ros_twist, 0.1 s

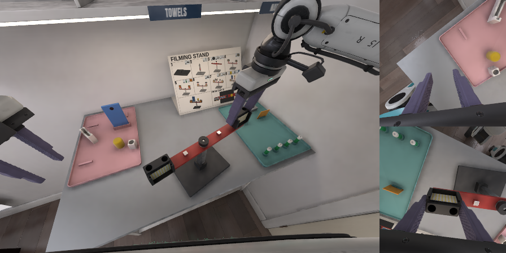R 448 -182 1062, 9 6 -99, -53 85 0, 65. L 300 340 1057, 0 0 -100, 98 -19 0, 45. Base. Head -3 48. Camera 149 -4 1353, 67 -3 -74, -5 -100 0

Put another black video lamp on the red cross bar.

right_twist: {linear: {x: 0.001, y: 0.000, z: -0.018}, angular: {x: 0.00, y: 0.00, z: 0.00}}
right_gripper: {position: 0.056}
left_twist: {linear: {x: 0.000, y: 0.000, z: 0.000}, angular: {x: 0.00, y: 0.00, z: 0.00}}
left_gripper: {position: 0.045}
cmd_vel: {linear: {x: 0.000, y: 0.000}, angular: {z: 0.00}}
head: {pan: 0.00, tilt: 0.00}
